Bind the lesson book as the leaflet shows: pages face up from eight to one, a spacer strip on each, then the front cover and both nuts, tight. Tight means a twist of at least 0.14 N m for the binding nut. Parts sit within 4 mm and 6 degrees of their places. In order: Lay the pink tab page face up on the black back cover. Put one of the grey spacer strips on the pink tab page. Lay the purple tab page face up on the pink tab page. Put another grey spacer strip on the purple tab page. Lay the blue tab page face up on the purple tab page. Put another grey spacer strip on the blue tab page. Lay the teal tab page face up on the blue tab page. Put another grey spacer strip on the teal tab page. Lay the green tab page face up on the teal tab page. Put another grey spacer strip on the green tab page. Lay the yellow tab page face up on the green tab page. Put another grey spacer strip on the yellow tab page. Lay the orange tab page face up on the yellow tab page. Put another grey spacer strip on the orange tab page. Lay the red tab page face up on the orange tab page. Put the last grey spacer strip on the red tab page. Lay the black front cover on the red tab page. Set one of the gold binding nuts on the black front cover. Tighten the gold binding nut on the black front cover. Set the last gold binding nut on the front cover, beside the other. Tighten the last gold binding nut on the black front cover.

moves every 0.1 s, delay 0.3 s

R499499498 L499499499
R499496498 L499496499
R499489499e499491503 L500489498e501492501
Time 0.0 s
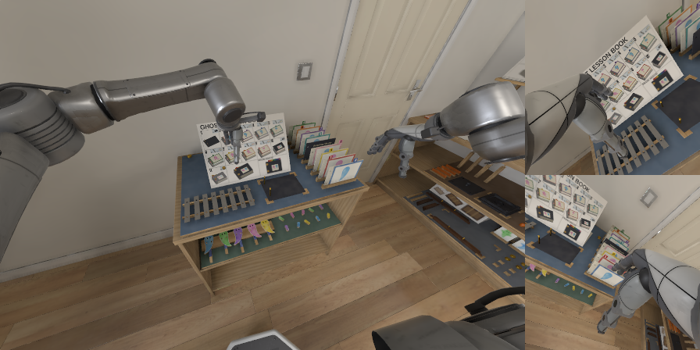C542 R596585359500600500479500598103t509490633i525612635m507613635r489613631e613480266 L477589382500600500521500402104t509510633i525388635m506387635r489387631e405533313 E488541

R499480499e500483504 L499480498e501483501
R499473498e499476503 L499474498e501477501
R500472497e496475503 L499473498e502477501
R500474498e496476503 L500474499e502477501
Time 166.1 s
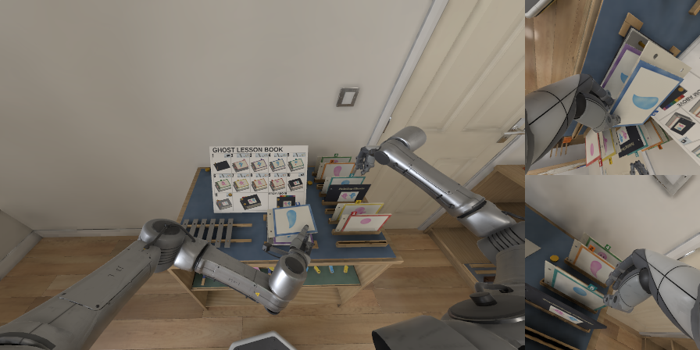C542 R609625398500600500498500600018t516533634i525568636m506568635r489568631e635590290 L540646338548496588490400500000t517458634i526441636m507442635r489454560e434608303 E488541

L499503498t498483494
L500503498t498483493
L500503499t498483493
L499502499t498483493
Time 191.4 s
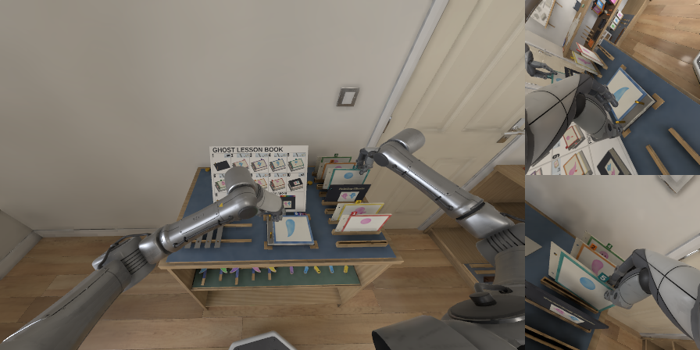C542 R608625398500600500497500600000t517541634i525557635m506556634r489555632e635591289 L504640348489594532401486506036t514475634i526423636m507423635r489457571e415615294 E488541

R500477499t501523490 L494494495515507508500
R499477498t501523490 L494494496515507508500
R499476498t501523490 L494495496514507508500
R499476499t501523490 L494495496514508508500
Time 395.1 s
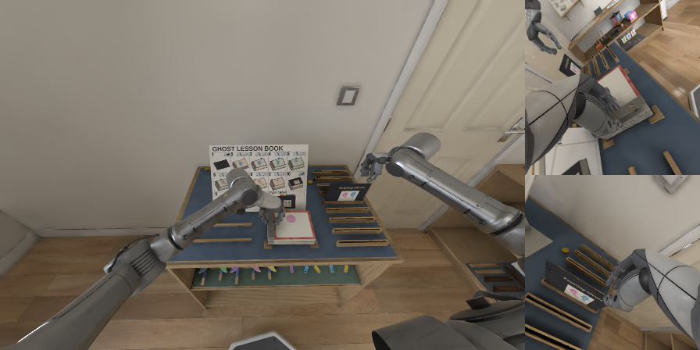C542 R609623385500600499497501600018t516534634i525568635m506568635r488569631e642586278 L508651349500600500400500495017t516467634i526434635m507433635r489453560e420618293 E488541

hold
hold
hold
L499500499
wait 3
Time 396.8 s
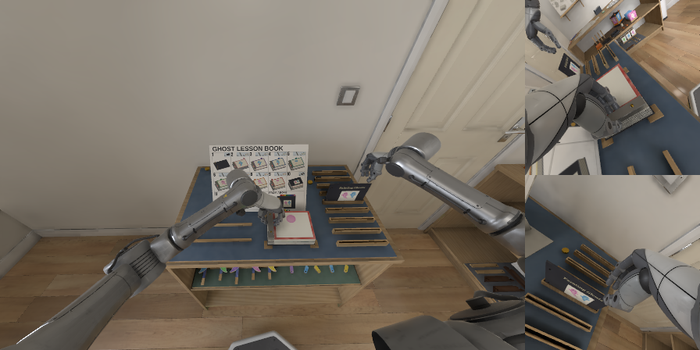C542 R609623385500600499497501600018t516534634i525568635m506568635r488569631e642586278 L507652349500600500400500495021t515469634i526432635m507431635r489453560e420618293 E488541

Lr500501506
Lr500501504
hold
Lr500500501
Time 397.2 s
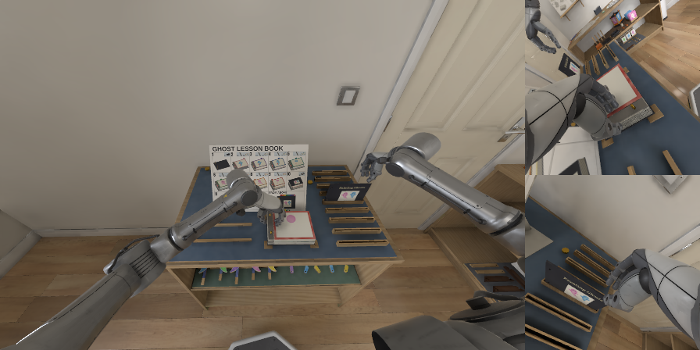C542 R609623385500600499497501600018t516534634i525568635m506568635r488569631e642586278 L507652349500600500400500495030t515473634i526426635m507427635r489456566e420618293 E488541

hold
L500497499
L500492499
L499486499
L499481499
L499480498
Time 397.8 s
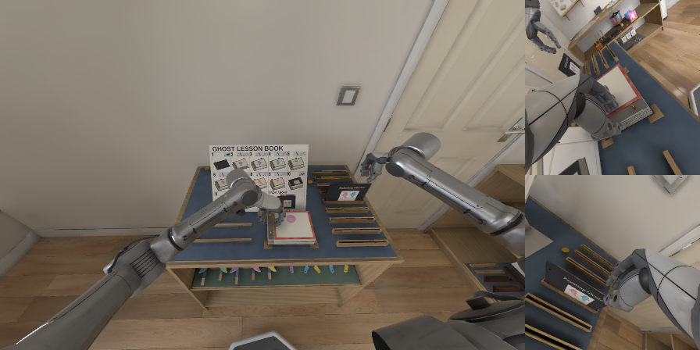C542 R609623385500600499497501600018t516534634i525568635m506568635r488569631e642586278 L507652349500600500400500495029t515472634i526426635m507427635r489456571e420618293 E488541

L500482498
L499489499500499500500
L499494499
hold
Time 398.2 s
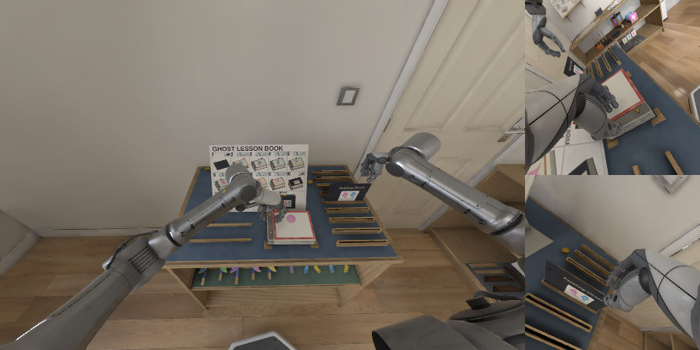C542 R609623385500600499497501600018t516534634i525568635m506568635r488569631e642586278 L508645349500600500400500495030t515472634i526426635m507427635r489456571e420615295 E488541

hold
hold
R500503498
R500509498
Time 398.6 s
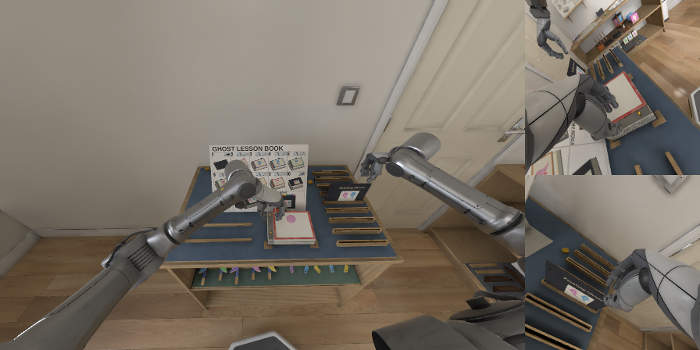C542 R609623385500600499497501600018t516534634i525568635m506568635r488569631e642586278 L507642349500600500400500494030t515472634i526426635m507427635r489456571e419615296 E488541

R500515499
R499518499
R499518499
R499516499501500499500
R499513498
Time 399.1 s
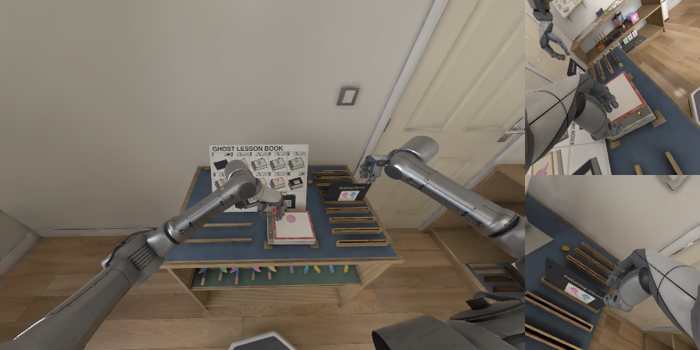C542 R609627385500600499497501600018t516534634i525568635m506568635r488569631e642588278 L507642349500600500400500494030t515472634i526426635m507427635r489456571e419615296 E488541

R499510498
R499507499
R499505499
hold
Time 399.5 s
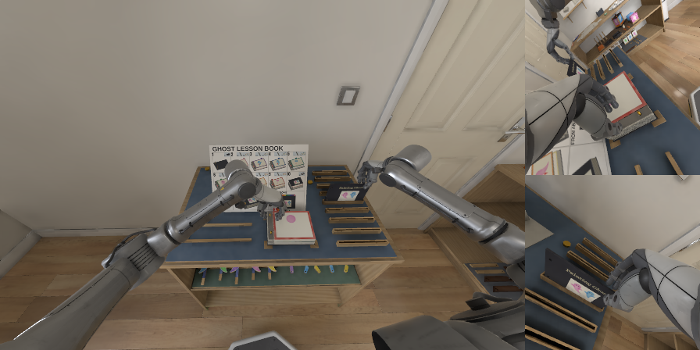C542 R609634385500600500497500600018t516534634i525568635m506568635r488569631e640592277 L508642349500600500400500494030t515472634i526426635m507427635r489456571e419615296 E488541

hold
hold
Rt501504500i500498500m500496500r500497500
Rt501505500i500497500m500495500r500496500
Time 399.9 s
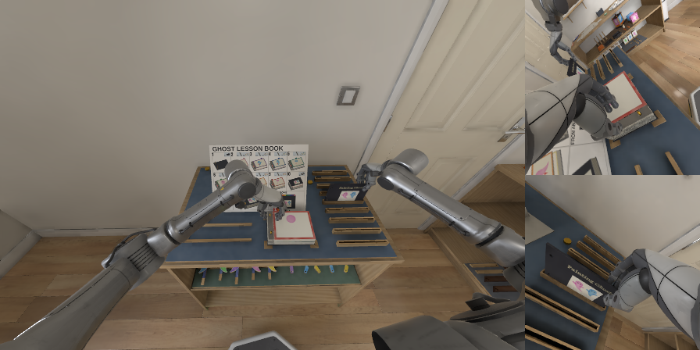C542 R609637385500600500497500600018t516534634i525568635m506568635r488569631e640594276 L508642349500600500400500494030t515472634i526426635m507427635r489456571e419615295 E488541

Rt501505500i500496500m500495500r500496500
Rt501505500i500496500m500495500r500496500
Rt501504500i500496500m500495500r500496500
Rt501504500i500496500m500495500r500496500
R500499499t501504500i500496500m500494500r500496500
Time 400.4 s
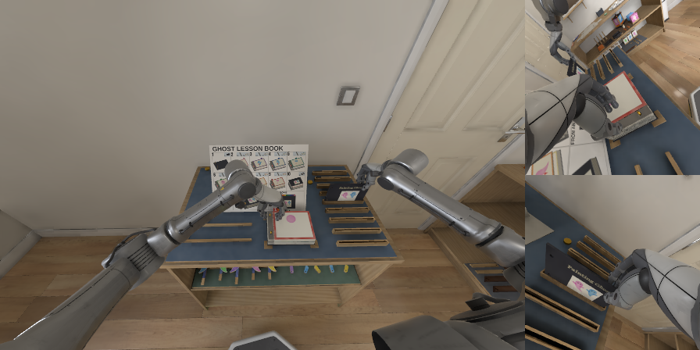C542 R609637385500600500497500600010t517538634i525565635m506563635r488565631e640594276 L508642349500600500400500494030t515472634i526426635m507427635r489456571e419615296 E488541

Rt500500499i500496500m500500499r500496500
Rt500500499i500496500r500496500
Ri500495500m500501499
Rt501512497i499497498m500495499r500499500
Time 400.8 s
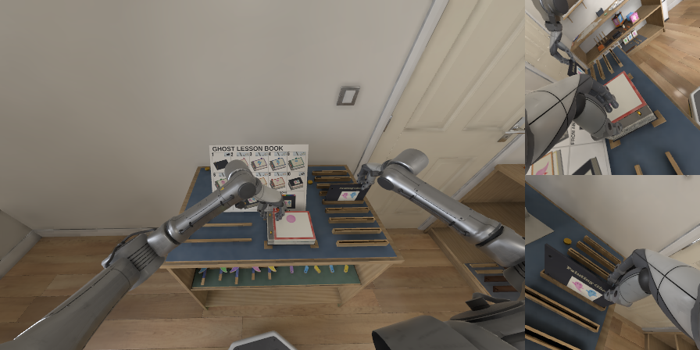C542 R609637385500600500497500600002t517541635i525560635m507559636r488560631e640594277 L508642349500600500400500494030t515472634i526426635m507427635r489456571e419615296 E488541

Rt503522493i498493496m500492498r501498499
Rt503528488i497489494m499491496r501497499
R499498499t503526489r500496498 L499499499501500500500t499503500i500497500m500496500
R499496499t503525489i498488495 L499498499502501500500
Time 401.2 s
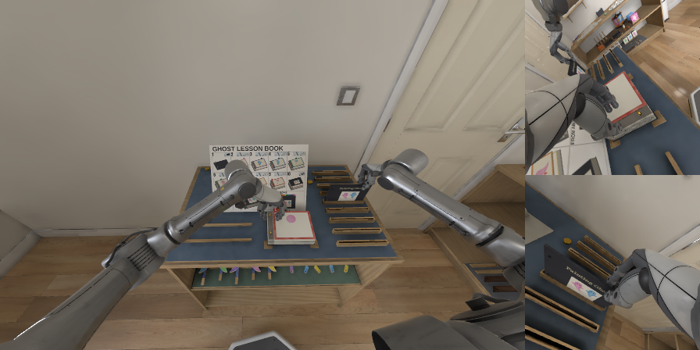C542 R609637385500600500497500600001t517540634i525557636m507558635r488557631e640594277 L508642349500600500400500494030t515472634i526426635m507427635r489456571e419615296 E488541

R499494499t503525490 L498498498503501501500
R499492499t503525489 L498497497504501502500
R499490498t502525489 L497497496505502502500
R500489498t502525489m500491496 L497497496507503503500
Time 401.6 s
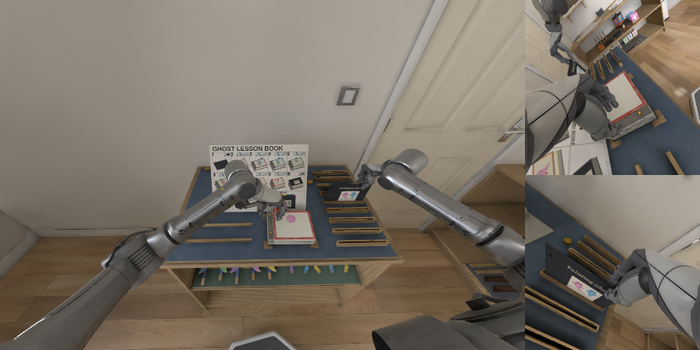C542 R609637385501600500497500600000t517543634i524558635m506558635r488558631e640593277 L507642349500600501400500495034t514474634i526424635m507423635r489456571e419615295 E488541

R500487499500501500500t502525489 L496496497508503503500
R499486499t502525489 L496495497509503504500
R499484499t502525490 L496495496510503504500
R499483499t502524490 L496495495512504505500
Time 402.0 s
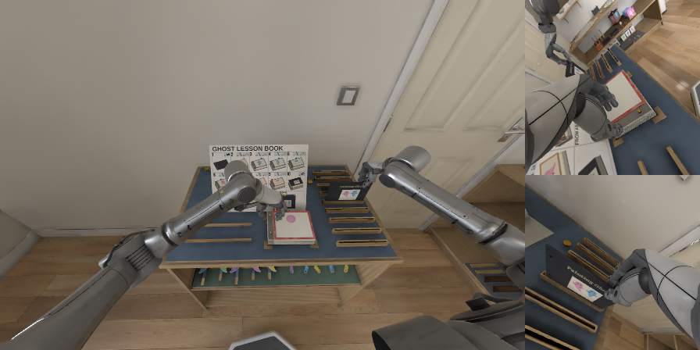C542 R609634385501600500497500600000t517543634i524558635m506558635r488557631e640592277 L507641349497600508400498497036t514475634i526423635m507423635r489456571e418614295 E488541

R499480499t502524490i498487494r500498499 L495495494513504506500
R499479498t502524490i498486494 L494495494514505507500
R500478499t502524490 L494494495514506507500
R500477499t501524490 L494494495514507507500
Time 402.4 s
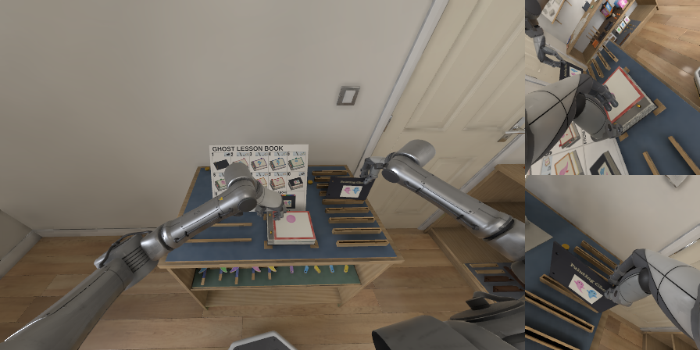C542 R609628385501600500497500600000t517544634i524559635m507557635r488556630e641589278 L505640348492597523400492501036t514475634i526423635m507423635r489456571e415614295 E488541

R499476499t501524490 L494494495515507508500
R499476499t501524490 L494494495515507508500
R499477498t501524490r500499500 L494494495515507508500
R499476498t501524490 L494495495514507508500
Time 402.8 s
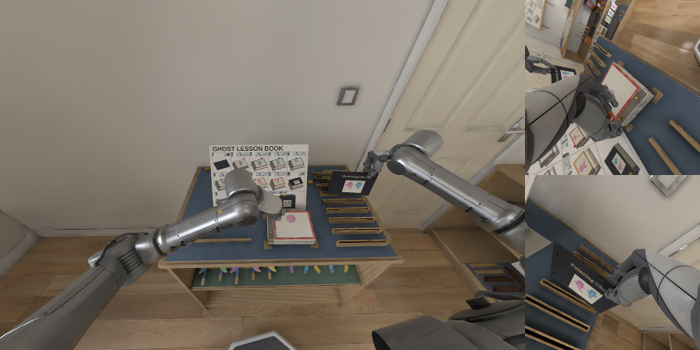C542 R609620385501600500498500600000t517544634i523559635m507557635r488556630e643584279 L502637348485590542402481507036t514475634i526423635m507423635r489456571e412613295 E488541

R499476498t501524490m499491495 L495496495514507509500
R500476499t501524490 L495496496514508509500
R500477499t501523490 L495496496514508509500
R499476499t501524490 L494495496513508509500
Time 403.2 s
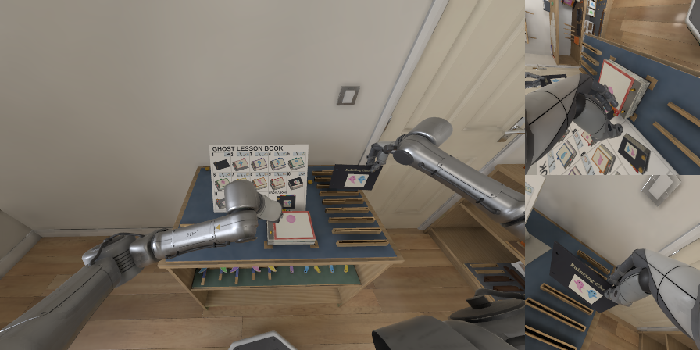C542 R609611385501600500498500600000t517544634i524559635m507557635r488556631e644579280 L500635347481577562406468511036t514475634i526423635m507423635r489456571e409611295 E488541

R498476499500500501500t500524490 L494496497513508509500
R496477499t500523490 L495496497513508509500
R494480498499500503500t500523490 L495496497513508509500
R491482498498500505500t500523490i499486494 L495496497513508510500
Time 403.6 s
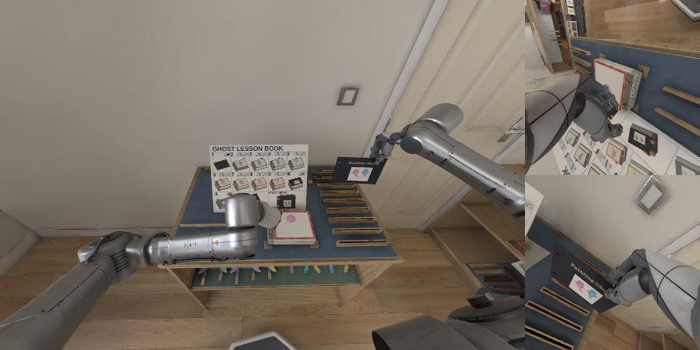C542 R609602385501600500498500600000t517544634i524559635m506557635r488556631e644574281 L498632347480561577412454513036t514475634i526423635m507423635r489456571e407609295 E488541

R489487498498500507500t500523490 L496496497513508510500
R489493499498500507500t500523490 L496496497513508510500
R489497499497500507500t500524490i497487494 L496496498512508510500
R489498498497500507500t500524490 L496497498512508510500
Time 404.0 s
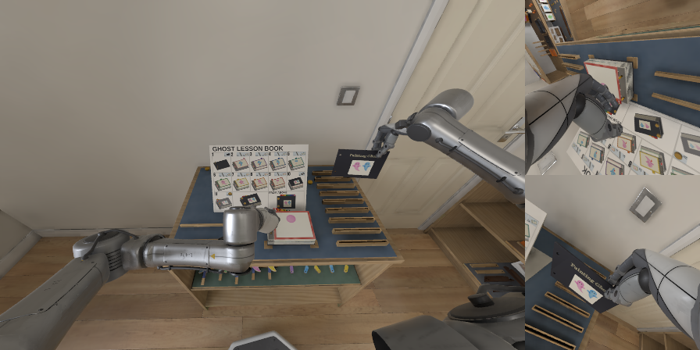C542 R607594385497600499498501600000t517544634i524559635m506557635r488556631e644570284 L497630347482545588420442514036t514475634i526423635m507423635r489456571e404607296 E488541

R488498497498500508500t500524490 L496497498512509510500
R487499497498500508500t500523490 L496497498512509510500
R487500497498500507500t499523490 L496497499512508511500
R487500497498500507500t499523490 L496497500512508511500
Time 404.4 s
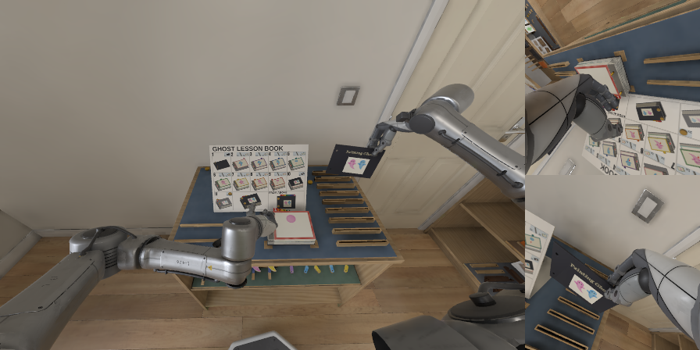C542 R603592385488599495497505600000t517543634i524559635m506557635r488556631e643571286 L496628346488526596431429511036t514475634i526423635m507423635r489456571e402604297 E488541

R488500496498500507500t499523490 L497497500512509511500
R487501495498500508500t499523490 L497497500511509511500
R487501495498500508500t499523490 L497497500511508511500
R487501495497500507500t499523490 L497497500511508511500
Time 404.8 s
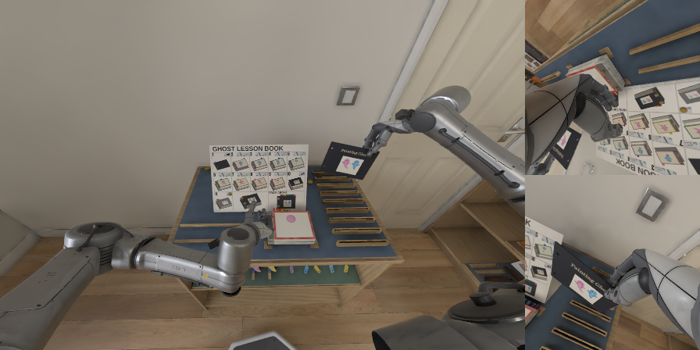C542 R597593384476597492497508600000t517543634i524559635m506557635r488556631e642574287 L495626347498506600445417504036t514475634i526423635m507423635r489456571e400601298 E488541

R488501495497500507500t499523490 L498497500511509511500
R487502495498500507500t499523490 L498497500511509511500
R487502495498501508500t498523490m500491495 L498497500511509511500
R487502495498501508500t498523490 L499497501511509511500
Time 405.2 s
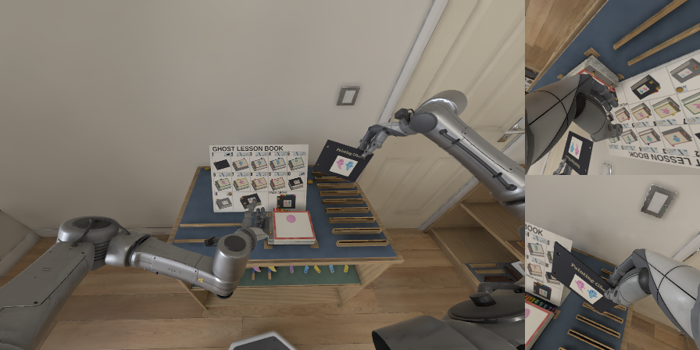C542 R591593382466594488496511599000t517544634i524559635m506557635r488555631e642576287 L494624347511491599459409496036t514475634i526423635m507423635r489456571e398597299 E488541

R488503494497500507500t498523490 L498497502511508512500
R487503494497500507500t498523490 L499497502511508512500
R487502494498500507500t498523490 L499497502511509512500
R487502494498500507500t498523490 L499497502510509511500
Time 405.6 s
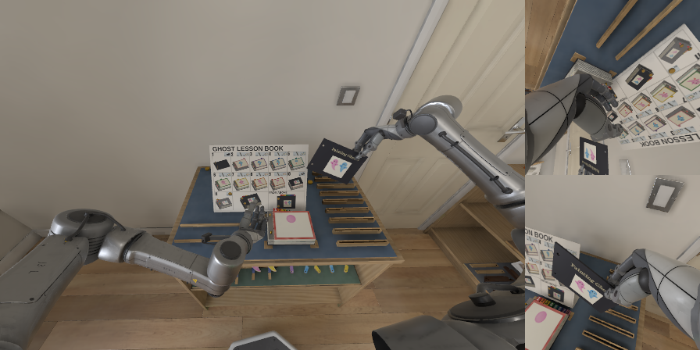C542 R586594381457589486495514599000t517543634i524559635m506557635r488555631e641580287 L495623347526479594473405486036t514475634i526423635m507423635r489456571e396592300 E488541

R487502494498500507500t498523490 L499496501510509511500
R486502494498500508500t498523490 L500496502511508512500
R486502494498500508500t498523490 L501496503511508512500
R486503494497500507500t498523490 L501497503510509512500
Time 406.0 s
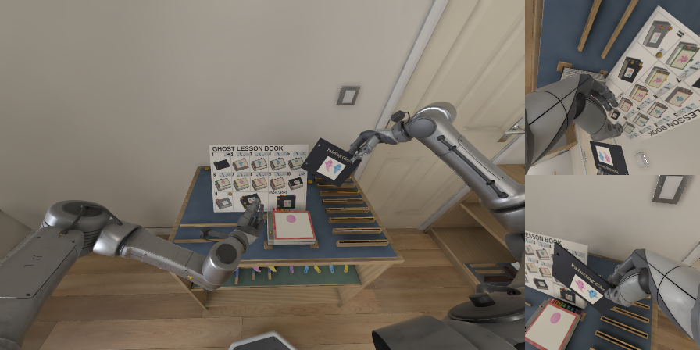C542 R580596379448584483494517598000t517543634i524559635m507557635r488555631e640583286 L496622348541471586487404474036t514475634i526423635m507423635r489456571e395587302 E488541

R487503494497500507500t497523490 L501496503510509512500
R487503494498500507500t497523490 L500496502510509512500
R487503494498500508500t497523490 L500496502510508512500e502479508
R487503495498500508500t497523490 L500496503510508513500
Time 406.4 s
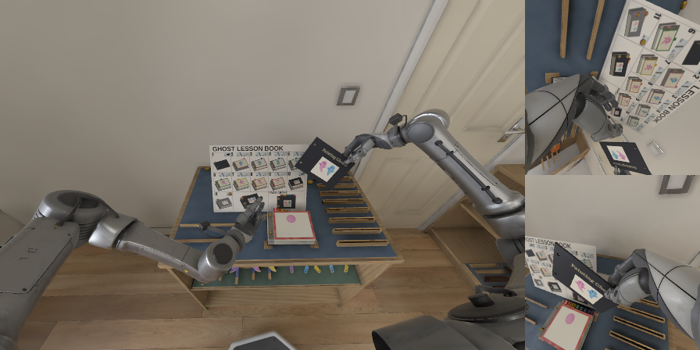C542 R575597376440577480492519598000t517543634i524559635m507557635r488555631e638588286 L497620349556467576499408461036t514475634i526423635m507423635r489456571e394581304 E488541

R487502495498500507500t497523490 L502496504510509513500
R487502494497500507500t497523490 L502495504510509512500
R486502494497500507500t497523490 L502495503510509512500
R486503494498500507500t497523490 L502495503510508512500
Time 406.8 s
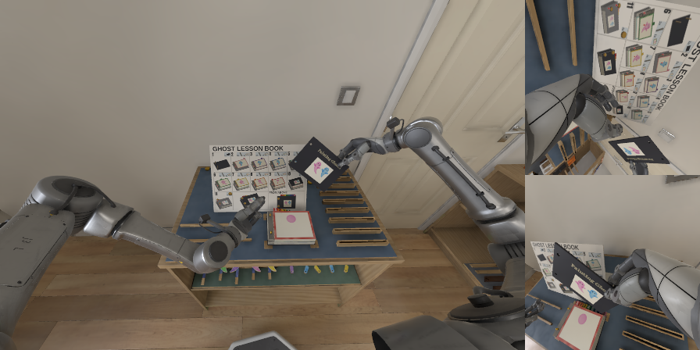C542 R569598375432570477490522597000t517543634i524559635m507557635r488555631e637592285 L498619350571468563509415448036t514475634i526423635m507423635r489456571e395573307 E488541

R486503494498500507500t497522490 L503496503509508513500
R487503494498501508500t497522490 L503495504510509513500
R487503495498500508500t497523490 L503496504510509512500
R487503495498500507500t496523491 L503495504510509512500
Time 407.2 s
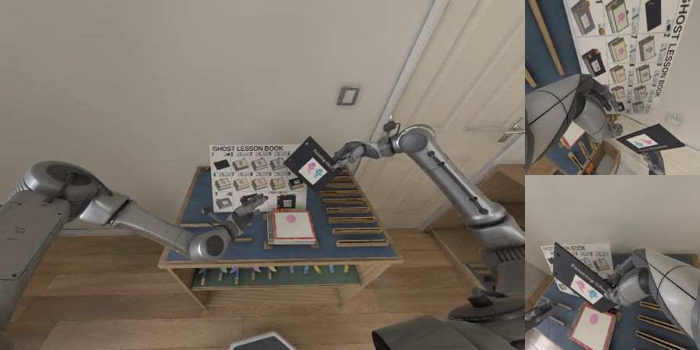C542 R564600373426562475488524596000t517543634i524559635m507557635r488555631e635597284 L500618351583474550516426435036t514475634i526423635m507423635r489456571e396566309 E488541

R486503494497500507500t496523491 L503495503509509513500
R486503493497500507500t496523491 L503495503509509513500
R487503494498500507500t496523490 L503495503509508512500e501488501
R488502495498500507500t496523490 L504495503509508511500
